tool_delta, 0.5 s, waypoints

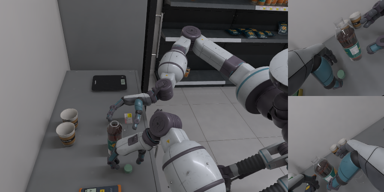R -52 615 599, -35 42 -83, -92 -1 38, 102, tips 21 -4 154, 30 119 155, 6 119 154. L -15 677 440, 0 100 0, 99 0 14, 64, tips 21 -16 153, 30 -101 154, 6 -101 154. Camera 1618, 4 62 79, 100 -7 0

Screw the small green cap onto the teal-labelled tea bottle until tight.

R500498551500500500488t500506500i500493500m500492500 L504501533500500501486t500493500i500508500m500508500
